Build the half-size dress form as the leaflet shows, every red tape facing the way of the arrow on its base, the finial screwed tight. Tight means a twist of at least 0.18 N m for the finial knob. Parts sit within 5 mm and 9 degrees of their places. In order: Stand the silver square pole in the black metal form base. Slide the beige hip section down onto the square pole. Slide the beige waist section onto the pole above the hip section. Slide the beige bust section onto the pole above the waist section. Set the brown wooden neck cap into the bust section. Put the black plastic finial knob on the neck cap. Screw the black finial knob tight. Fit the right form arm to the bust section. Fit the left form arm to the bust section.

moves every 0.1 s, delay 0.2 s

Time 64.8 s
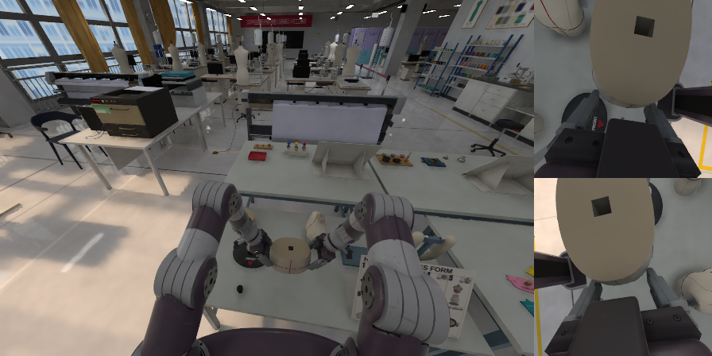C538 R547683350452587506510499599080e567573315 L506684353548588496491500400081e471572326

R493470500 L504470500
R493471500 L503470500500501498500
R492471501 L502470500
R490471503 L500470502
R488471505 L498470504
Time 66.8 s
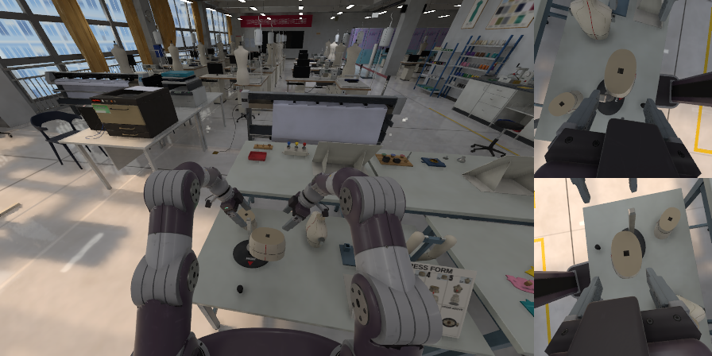C538 R520645370451587505511501599079e550556308 L479646374550587494489499401080e454559318

hold
hold
hold
hold
hold
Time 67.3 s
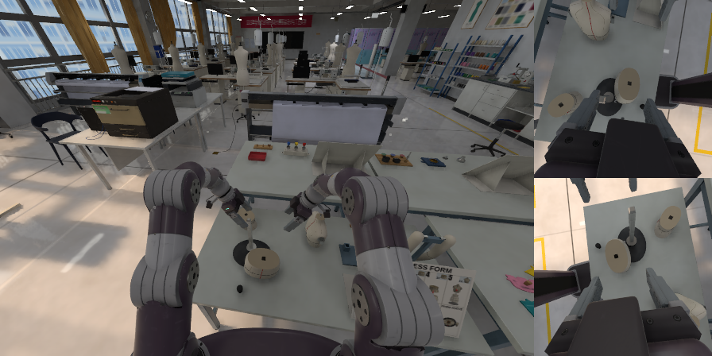C538 R522645368451587505511501599079e550555308 L481646373549587494489500401080e454558318

L500499498
hold
L500499499
hold
hold
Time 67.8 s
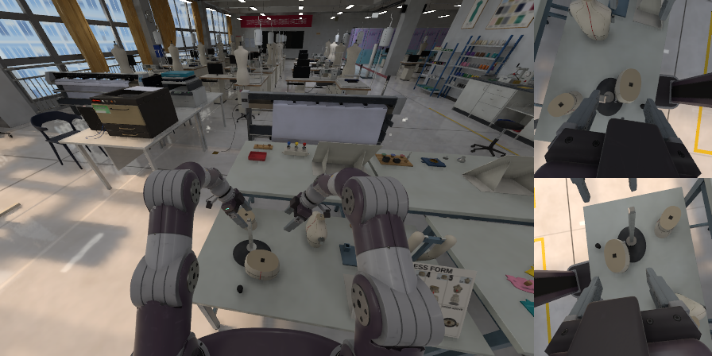C538 R522645368451587505511501599079e551555308 L481646373549587494489500401080e454558318

hold
R500502497501500500500 L498500495501500500500
R500505494502500501503 L495502490502501501497
R499509490504500501500 L491504486504501501507
R499514487505501501492 L488506482505501501507
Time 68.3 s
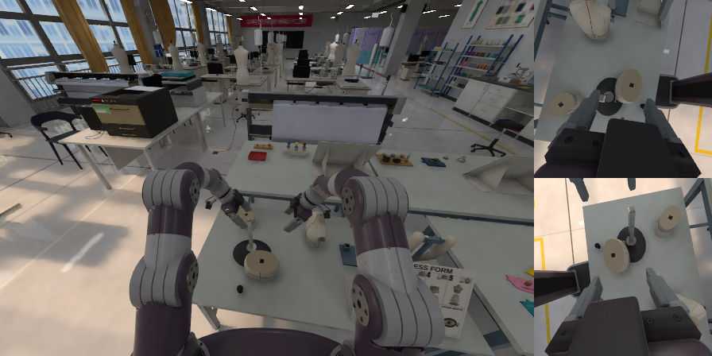C538 R522646368451587506511500599080e551555308 L481647372549587495489501401080e454558317

R498518485506501502500 L485509478506501502500
R498521485507500502497 L484512479507501503507
R499525487507501502500 L487515484507501502500
R500527489507501502500 L490518490506501502500
R500528492 L493521495
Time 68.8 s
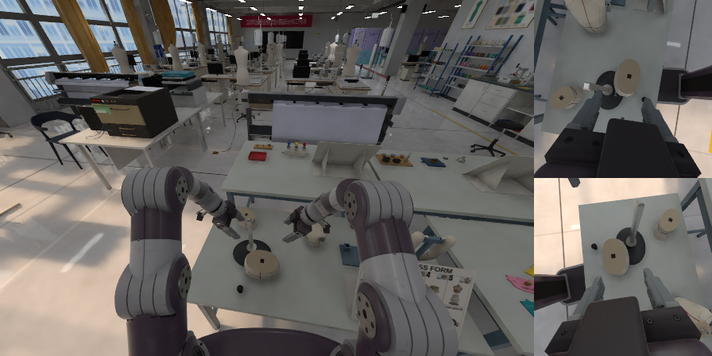C538 R521656361448584515512489599071e551555306 L474652362547588504487512402071e451552311

R501529494502500500500 L495523498
R501529495 L497527500
R501529495 L497530500
R501531495 L497532499
R501530496 L497533499
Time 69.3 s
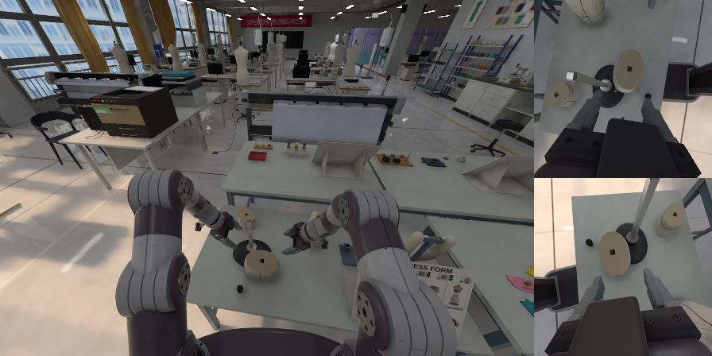C538 R522672358447582520513484598071e552564309 L470666361546589507486515402071e449557315

R501530496 L498534500
R501531497 L499536500
R501532497 L499536501
R502531498 L499535501
R501530499 L499533502
